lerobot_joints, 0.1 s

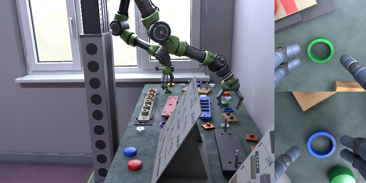R joints -16 20 46 -35 -35 -126, 591 -114 31, 0 0 -100, -97 26 0, 60, tips 0 -39 145, 12 38 147, -12 38 146. L joints -25 -28 98 -42 -75 -77, 261 214 43, 0 0 -100, 43 90 0, 60, tips 0 39 145, 12 -38 146, -12 -38 147. Torso joints 767. Base. Camera 333 -1551 557, -15 94 -29, 99 14 -5
{"right_j1.pos": -15.8, "right_j2.pos": 19.6, "right_j3.pos": 46.2, "right_j4.pos": -35.1, "right_j5.pos": -35.1, "right_j6.pos": -125.6, "right_grip.pos": 48, "right_thumb_x.pos": 0.0, "right_thumb_y.pos": -39.3, "right_thumb_z.pos": 145.1, "right_index_x.pos": 11.5, "right_index_y.pos": 37.7, "right_index_z.pos": 146.6, "right_middle_x.pos": -11.5, "right_middle_y.pos": 37.9, "right_middle_z.pos": 146.5, "left_j1.pos": -25.4, "left_j2.pos": -28.0, "left_j3.pos": 97.8, "left_j4.pos": -41.8, "left_j5.pos": -74.7, "left_j6.pos": -76.6, "left_grip.pos": 48, "left_thumb_x.pos": 0.0, "left_thumb_y.pos": 39.3, "left_thumb_z.pos": 145.5, "left_index_x.pos": 11.5, "left_index_y.pos": -38.0, "left_index_z.pos": 146.3, "left_middle_x.pos": -11.5, "left_middle_y.pos": -37.6, "left_middle_z.pos": 146.5, "t1.pos": 767.3, "forward.pos": 0.0, "left.pos": 0.0, "turn_left.pos": 0.0}

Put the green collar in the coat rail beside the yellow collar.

{"right_j1.pos": -15.8, "right_j2.pos": 21.2, "right_j3.pos": 41.5, "right_j4.pos": -37.9, "right_j5.pos": -32.5, "right_j6.pos": -122.3, "right_grip.pos": 48, "right_thumb_x.pos": 0.0, "right_thumb_y.pos": -39.5, "right_thumb_z.pos": 145.2, "right_index_x.pos": 11.5, "right_index_y.pos": 38.5, "right_index_z.pos": 146.6, "right_middle_x.pos": -11.5, "right_middle_y.pos": 38.8, "right_middle_z.pos": 146.5, "left_j1.pos": -25.4, "left_j2.pos": -28.0, "left_j3.pos": 97.8, "left_j4.pos": -41.8, "left_j5.pos": -74.7, "left_j6.pos": -76.6, "left_grip.pos": 48, "left_thumb_x.pos": 0.0, "left_thumb_y.pos": 39.6, "left_thumb_z.pos": 145.5, "left_index_x.pos": 11.5, "left_index_y.pos": -38.9, "left_index_z.pos": 146.4, "left_middle_x.pos": -11.5, "left_middle_y.pos": -37.9, "left_middle_z.pos": 146.5, "t1.pos": 767.4, "forward.pos": 0.0, "left.pos": 0.0, "turn_left.pos": 0.0}
